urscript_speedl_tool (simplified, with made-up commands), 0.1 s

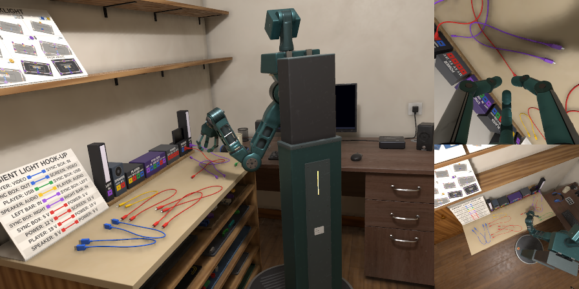R -98 457 1746, -31 88 35, -6 35 -94, 22, tips 0 -19 152, 16 9 153, -17 10 152. Base. Camera 1426, -2 25 97, 100 9 0

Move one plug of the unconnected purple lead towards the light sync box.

speedl(in_tool([0.004, -0.003, 0.001, 0.00, 0.00, 0.00]), a=5)
rq_move(217)
set_thumb([0.000, 0.000, 0.000])
set_index([0.000, 0.000, 0.000])
set_middle([0.000, 0.000, 0.000])
set_base([0.000, 0.000, 0.19])
